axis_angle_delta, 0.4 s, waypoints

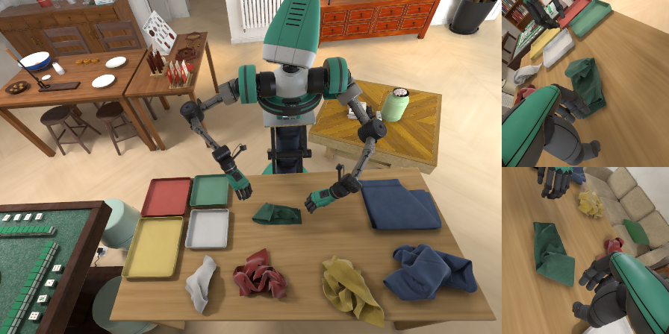R 468 -242 153, 0 0 -100, 77 64 0, 26, tips 15 26 124, 21 68 126, 4 67 125, -12 68 121, -28 69 109. L 521 88 94, 0 0 -100, 0 100 0, 44, tips 15 -17 124, 21 -76 125, 4 -77 125, -12 -76 122, -28 -79 109. Base. Camera 1068 -118 1108, -61 -8 -79, -1 100 -9

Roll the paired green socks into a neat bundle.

right position: 0.3 0.7 -0.6; rotation: 0.25 -0.16 0.95 3.4; gripper: 4.2; thumb: 0.0 -0.9 0.0; index: 0.0 0.8 0.0; middle: 0.0 0.9 0.0; ring: 0.0 0.9 0.0; little: 0.0 0.9 0.0
left position: 0.0 0.8 0.6; rotation: 0.01 0.00 1.00 2.3; gripper: 4.4; thumb: 0.0 0.0 0.0; index: 0.0 0.0 0.0; middle: 0.0 0.0 0.0; ring: 0.0 0.0 0.0; little: 0.0 0.0 0.0
base: 0.0 0.0 0.0
